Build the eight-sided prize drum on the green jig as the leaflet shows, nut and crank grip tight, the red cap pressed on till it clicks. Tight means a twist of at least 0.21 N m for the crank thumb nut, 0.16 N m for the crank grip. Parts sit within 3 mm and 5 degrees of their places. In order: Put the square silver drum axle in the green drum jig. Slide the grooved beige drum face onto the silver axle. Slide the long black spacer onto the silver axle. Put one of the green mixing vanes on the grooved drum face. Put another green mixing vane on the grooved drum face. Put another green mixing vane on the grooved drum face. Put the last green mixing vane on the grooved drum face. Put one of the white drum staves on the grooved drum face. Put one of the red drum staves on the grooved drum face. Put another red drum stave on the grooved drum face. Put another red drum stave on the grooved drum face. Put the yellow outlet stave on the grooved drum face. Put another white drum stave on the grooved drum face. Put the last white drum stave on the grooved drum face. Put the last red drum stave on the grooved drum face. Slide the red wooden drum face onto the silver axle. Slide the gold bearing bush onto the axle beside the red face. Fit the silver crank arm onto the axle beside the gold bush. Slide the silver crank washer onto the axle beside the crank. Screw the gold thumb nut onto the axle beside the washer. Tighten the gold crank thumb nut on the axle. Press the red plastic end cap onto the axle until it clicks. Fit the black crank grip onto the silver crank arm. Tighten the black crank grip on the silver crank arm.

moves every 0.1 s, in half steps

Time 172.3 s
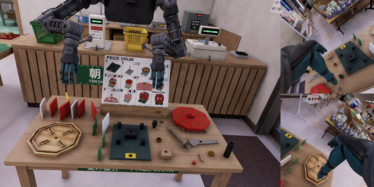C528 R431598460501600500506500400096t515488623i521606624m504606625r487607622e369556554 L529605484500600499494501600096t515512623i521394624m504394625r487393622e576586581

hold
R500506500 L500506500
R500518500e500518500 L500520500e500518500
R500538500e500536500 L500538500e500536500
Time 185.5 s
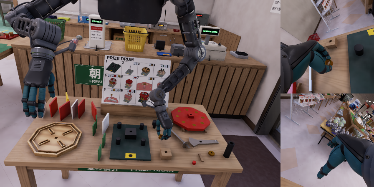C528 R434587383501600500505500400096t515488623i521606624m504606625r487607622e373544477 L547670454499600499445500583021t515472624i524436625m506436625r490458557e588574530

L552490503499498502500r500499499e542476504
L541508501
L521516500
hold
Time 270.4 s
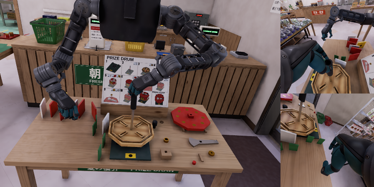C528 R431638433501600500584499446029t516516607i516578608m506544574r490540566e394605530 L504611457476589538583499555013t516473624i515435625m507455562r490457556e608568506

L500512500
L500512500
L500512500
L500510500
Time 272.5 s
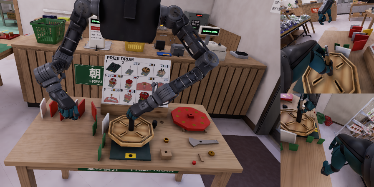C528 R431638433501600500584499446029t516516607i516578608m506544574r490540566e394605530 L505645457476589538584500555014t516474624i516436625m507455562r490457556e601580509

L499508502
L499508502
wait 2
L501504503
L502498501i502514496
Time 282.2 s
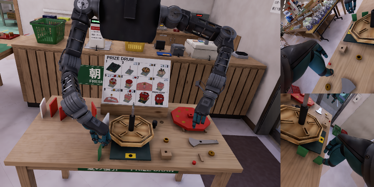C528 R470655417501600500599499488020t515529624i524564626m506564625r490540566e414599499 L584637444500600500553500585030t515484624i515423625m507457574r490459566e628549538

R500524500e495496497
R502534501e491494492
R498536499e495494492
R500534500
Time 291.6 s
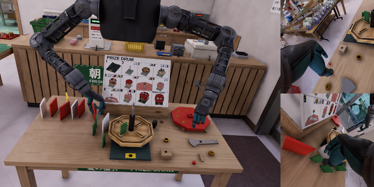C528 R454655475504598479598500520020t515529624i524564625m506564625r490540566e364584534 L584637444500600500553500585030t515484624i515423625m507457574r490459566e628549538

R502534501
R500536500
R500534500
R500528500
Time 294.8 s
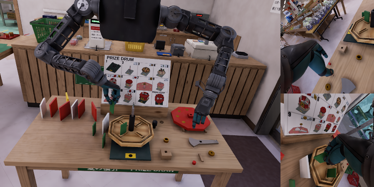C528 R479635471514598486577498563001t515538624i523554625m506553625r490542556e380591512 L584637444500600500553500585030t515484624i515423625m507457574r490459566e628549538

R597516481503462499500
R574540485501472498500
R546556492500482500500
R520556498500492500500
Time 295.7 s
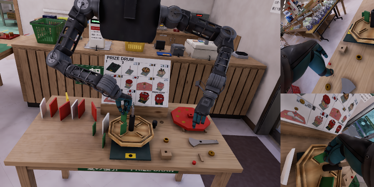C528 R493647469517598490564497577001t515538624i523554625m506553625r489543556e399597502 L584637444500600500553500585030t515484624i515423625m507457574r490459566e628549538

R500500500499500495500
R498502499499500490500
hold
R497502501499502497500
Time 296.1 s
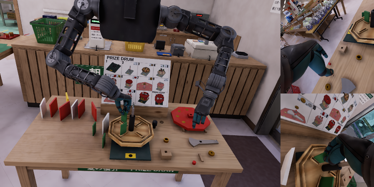C528 R493648469521597489564494577001t515538624i523554625m506553625r489543556e398597503 L584637444500600500553500585030t515484624i515423625m507457574r490459566e628549538

hold
R500500500
hold
hold
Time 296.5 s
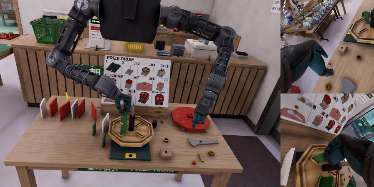C528 R493648469521597489565495576001t515538624i523554625m506553625r489543556e397597504 L584637444500600500553500585030t515484624i515423625m507457574r490459566e628549538

R500506500501498503500
R500512500500496504500
R503516499
R502516501
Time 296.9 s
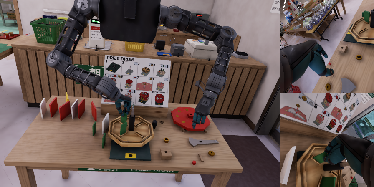C528 R493650468520597489563496577001t515538624i523554625m506553625r489543556e399597503 L584637444500600500553500585030t515484624i515423625m507457574r490459566e628549538

R499516502
R499514502
hold
R501502498499500502500
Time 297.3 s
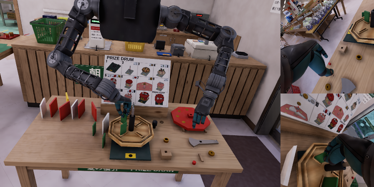C528 R493652469520597489563496577001t515538624i523554625m506553625r489543556e399597504 L584637444500600500553500585030t515484624i515423625m507457574r490459566e628549538

hold
hold
hold
Rt500506498i500497499m500496498
Rt500501500i500499500m500499500
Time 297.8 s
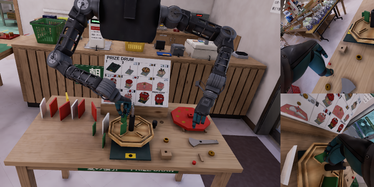C528 R493652468519598489563497577002t515537624i523554625m506553625r489543556e399597503 L584637444500600500553500585030t515484624i515423625m507457574r490459566e628549538

Rt500498500i500502500m500502500
Rt500496500i500504500m500505500
Rt500492500i500509500m500511500r500499502
Ri500508500r500499505
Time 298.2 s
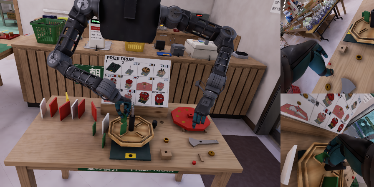C528 R493652468519598489563497577015t515531624i523561625m506561625r489542557e399597503 L584637444500600500553500585030t515484624i515423625m507457574r490459566e628549538

Rt500497500m500506500r500499506
Rm500501500r501499506
R500492500r501499505
R500480500
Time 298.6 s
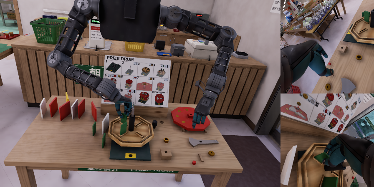C528 R493651468519598489563497577020t515530624i523564625m506564625r490541564e399597503 L584637444500600500553500585030t515484624i515423625m507457574r490459566e628549538

R497460501500502500500r500499502
R492438502502504501500
R473430503503514502500r500500501
R445436503504528505500
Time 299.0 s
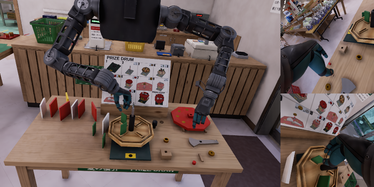C528 R490639469517598489569496573020t515530624i523564625m506564625r490540566e395595503 L584637444500600500553500585030t515484624i515423625m507457574r490459566e628549538

R420454506507542509500
R404470509508548510500
R395480508509552508500
R392486506509552505500
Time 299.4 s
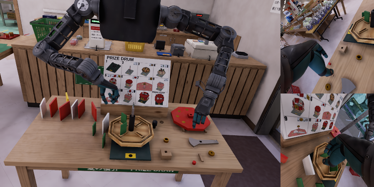C528 R473633470509599490587498549020t515530624i523564625m506564625r490540566e377590513 L584637444500600500553500585030t515484624i515423625m507457574r490459566e628549538

R391492508510552506500
R394496507510552506500e418438572
R394500507511552504500e423428571
R392502506510552503500
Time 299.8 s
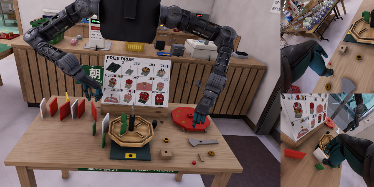C528 R450632471502600495599499514020t515530624i523564625m506564625r490540566e360577527 L584637444500600500553500585030t515484624i515423625m507457574r490459566e628549538

R396508506510544503500
R406516505506530501500
R430524505504518500500
R459528503
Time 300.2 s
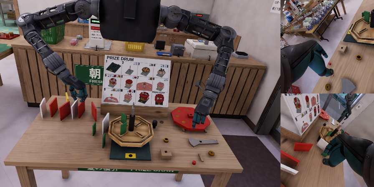C528 R430636473500600500599500490020t515530624i523564625m506564625r490540566e350560535 L584637444500600500553500585030t515484624i515423625m507457574r490459566e628549538

R483522502
R496512500
hold
hold
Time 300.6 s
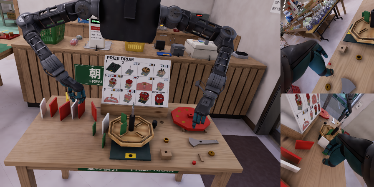C528 R429638473500600500599500490020t515530624i523564625m506564625r490540566e349559535 L584637444500600500553500585030t515484624i515423625m507457574r490459566e628549538

R502500501
hold
hold
Li500499500m500500501
Lt500506501i501492501m499499511
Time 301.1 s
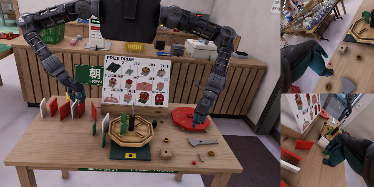C528 R429638473500600500599500490020t515530624i523564625m506564625r490540566e349559535 L584637444500600500553500585030t515484624i515422625m506457575r490459566e628549538

Lt500516501i504485501m498489532
Lt500523499i505477499m499461546
Lt500522498i506480498m501441537
Li505488498m502456518
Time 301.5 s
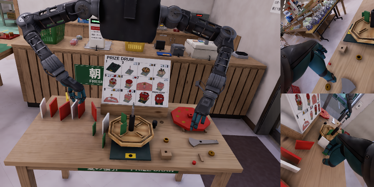C528 R429638473500600500599500490020t515530624i523564625m506564625r490540566e349559535 L584637444500600500553500585091t515509624i521396625m505411625r490459566e628549538

Li503495499m501475502
Lm500489500
hold
hold
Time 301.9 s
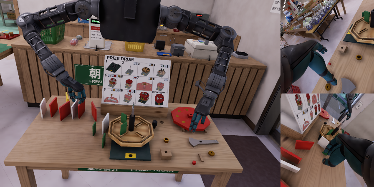C528 R429638473500600500599500490020t515530624i523564625m506564625r490540566e349559535 L584637444500600500553500585096t515513623i523394624m506394626r490459566e628549538

L496488500t500483502i500512502m500511500
L487476499i501512501
L460466497500504500500t500486500i501513500m500511499
L432466497500510500500t500491499i500510499m500511499
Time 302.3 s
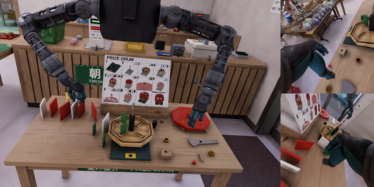C528 R430638473500600500599500490020t515530624i523564625m506564625r490540566e349559535 L579633444500600500554500584073t515495624i524408625m506406625r490459566e628548538

L406474494500520500500t500489500i500512500m500512500e489522471
L395482494500528500500t500486500i500513500m500512500e485528459
L390490493500534500500t500488500i500513500m500512500e477540452
L389496495500534500500t500490500i500512500m500512500e472546449
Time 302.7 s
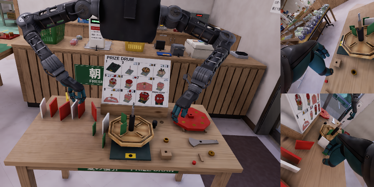C528 R429638473500600500599500490020t515530624i523564625m506564625r490540566e349559535 L560629443501600500567500574046t515482624i524423625m506420625r490459566e625554530

L387500494500534500500t500491500i500512500m500512500
L387502494500534500500t500491500i500507500m500512500
L387502494500536500500t500497500i500505500m500505500
L389504495499534502500t500497500i500503500m500504500
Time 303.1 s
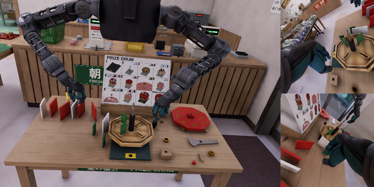C528 R429638473500600500599500490020t515530624i523564625m506564625r490540566e349559535 L535630441501600500585499553024t515473624i524434625m506434625r490459566e617564518

L390506493499534502500
L390508493500534500500t501492498i499504499m500504499r500500498
L387508494500534500500t501497500i500502500m500501500r500501500
L387510494500534500500t500501500i500499500e425526435
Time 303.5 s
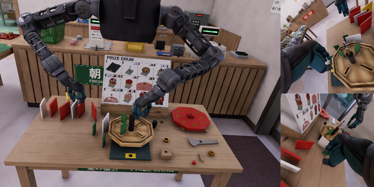C528 R429638473500600500599500490020t515530624i523564625m506564625r490540566e349560535 L512631440501600499595499531016t515468624i523437625m506437625r490460565e604572505

L391514496500534500500t500503501r500500501e419522436
L392516494500534500500e413520439
L392522494500534500500e406520447
L392528494499534502500e400518453
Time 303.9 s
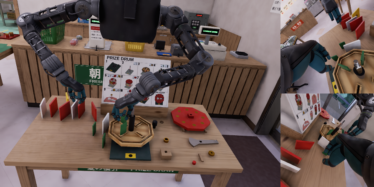C528 R429638473500600500599500490020t515530624i523564625m506564625r490540566e349560535 L490635438501600500600499507020t515471624i524435625m506436625r490460566e587576493

L399540494499532502500
L410556496500526500500
L432570497500516500500
L454576499500508500500
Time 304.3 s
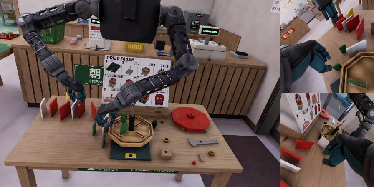C528 R429638473500600500599500490020t515530624i523564625m506564625r490540566e349560535 L474647437501600500600499491020t515471624i524435625m506436625r490460566e566580487

L479566500
L493544500
L500522500
hold
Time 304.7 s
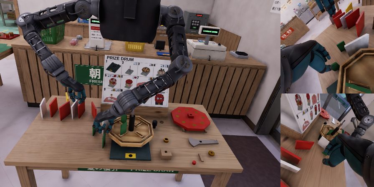C528 R429638473500600500599500490020t515530624i523564625m506564625r490540566e349559535 L472655437501600500600499490020t515471624i524435625m506436625r490460566e560584488

L501500498
hold
hold
hold
L500510500
